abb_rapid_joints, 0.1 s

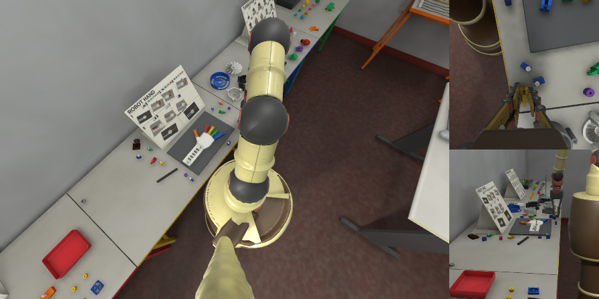R joints 58 27 43 90 1 20 -146, 306 -434 24, 1 0 -100, 100 -5 1, 16. Torso joints 255. Camera 13 139 974, 26 -31 -91, -77 -64 0
MoveAbsJ [57.8,26.7,42.7,89.9,1.1,20.2,-146.1], vmax, fine, tool0;
g_MoveTo 16.4;
Set_torso [255.0];

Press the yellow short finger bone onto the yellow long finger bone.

MoveAbsJ [57.9,25.6,42.4,90.6,1.1,21.0,-146.1], vmax, fine, tool0;
g_MoveTo 0.4;
